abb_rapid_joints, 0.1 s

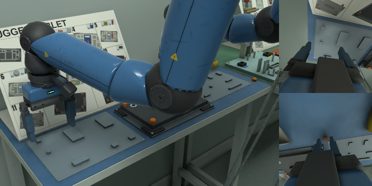R joints -8 18 74 0 -93 8, 543 -152 35, 0 0 -100, -1 -100 0, 29. L joints 19 7 95 0 -102 -20, 457 349 67, 0 0 -100, -1 -100 0, 94. Torso joints 751. Base. Camera -173 591 487, 69 -57 -45, -64 -77 0
T_ROB_R: MoveAbsJ [-7.9,18.2,74.3,-0.1,-92.5,8.2], vmax, fine, tool0;
T_ROB_R: g_MoveTo 29.3;
T_ROB_L: MoveAbsJ [19.4,7.1,95.1,-0.1,-102.2,-19.7], vmax, fine, tool0;
T_ROB_L: g_MoveTo 94.0;
Set_torso [750.7];
Set_base [0.0,0.0,0.0];

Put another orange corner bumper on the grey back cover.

T_ROB_R: MoveAbsJ [-7.9,18.2,74.0,-0.1,-92.2,8.2], vmax, fine, tool0;
